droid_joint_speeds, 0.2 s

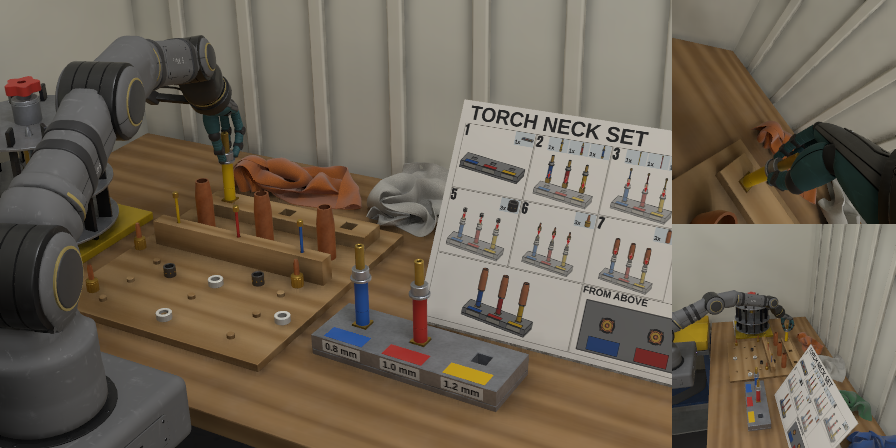R joints -19 62 1 45 -10 37 15, 685 213 115, 0 0 -100, 99 17 0, 14, tips 12 27 105, 19 55 106, 3 54 105. Torso joints 561. Base. Camera -610 -789 792, 76 47 -45, 51 -86 -5

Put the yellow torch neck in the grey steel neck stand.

[0.03, -0.17, 0.03, -0.06, 0.02, 0.22, -0.07, 1.00, 0.000, 0.000, 0.000, 0.000, 0.000, 0.000, 0.000, 0.000, 0.000, 0.000, 0.000, 0.000, 0.00]
